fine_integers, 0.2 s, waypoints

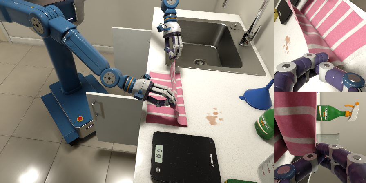R 870 97 1006, 82 54 -18, 11 17 98, 0, tips 0 -1 145, 12 3 146, -12 5 146. L 693 284 1011, 63 -37 -69, -76 -10 -64, 0, tips 0 -6 142, 12 4 143, -12 -6 147. Camera 1103 -272 1526, -50 43 -75, 62 78 4
86971,9690,100580,8855,18087,14433,0,0,-116,14494,1152,265,14596,-1152,504,14639,69271,28440,101115,-18762,19496,-11182,0,0,-556,14161,1152,375,14278,-1151,-569,14651

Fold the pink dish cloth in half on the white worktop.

86682,9270,100178,8934,18610,14231,0,0,2911,12249,1151,-2090,13148,-1151,-2024,13191,68767,27882,100650,-18751,19492,-11183,0,0,-2870,12412,1152,2022,13249,-1151,1908,13241
